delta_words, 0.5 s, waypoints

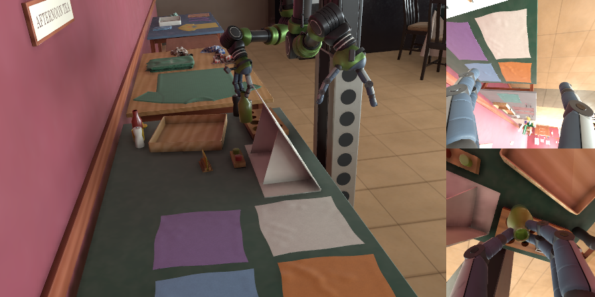R 49 543 1688, 0 100 0, -56 0 83, 14, tips 0 -17 145, 12 16 147, -12 12 146. L 318 400 1121, -14 89 -44, 99 9 -12, 126, tips 0 75 145, 12 -74 147, -12 -74 147. Base. Camera 743, -3 42 90, 100 7 0

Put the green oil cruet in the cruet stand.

R right 61 down 29 ccw 8 close 14t500514495i500485494m500489495 L right 0 B500500500
